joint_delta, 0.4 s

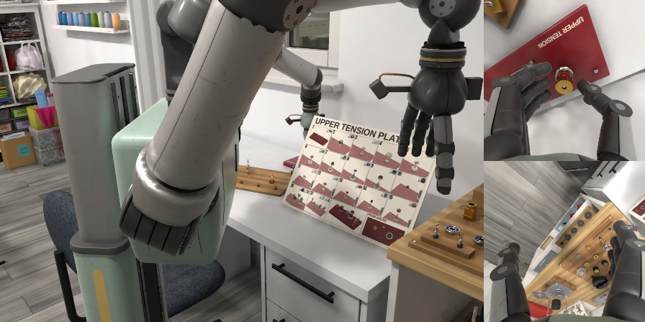R joints 155 18 -123 94 -84 59 60, 467 -131 376, 0 0 -100, 0 100 0, 126, tips 0 -75 145, 23 74 147, 0 74 147, -23 74 147. L joints -26 122 -37 64 -33 52 13, 319 810 73, 0 0 -100, -23 97 0, 36, tips 0 28 145, 23 -26 147, 0 -26 147, -23 -26 146. Torso joints 564. Base. Camera 261 -788 629, -12 93 -35, 99 11 -4

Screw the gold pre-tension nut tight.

R500500500500500500499500 L516458582463347464867499t500500500i500500500m500500500r500500500
